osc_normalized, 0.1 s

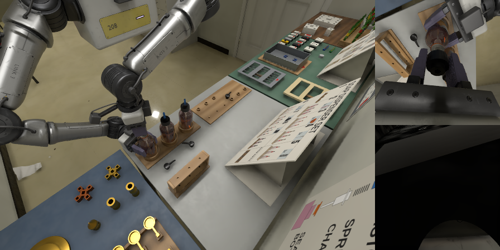R 431 -216 68, 97 26 0, -26 97 0, 56. L 430 -217 181, 0 0 -100, -87 49 0, 34. Base. Camera 789 -329 608, -47 41 -78, 69 73 -3

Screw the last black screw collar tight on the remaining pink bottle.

[0.000, 0.000, 0.000, 0.000, 0.000, 0.000, 0.01, 0.000, 0.000, -0.013, 0.000, 0.000, 0.000, 0.48, 0.000, 0.000, 0.000]
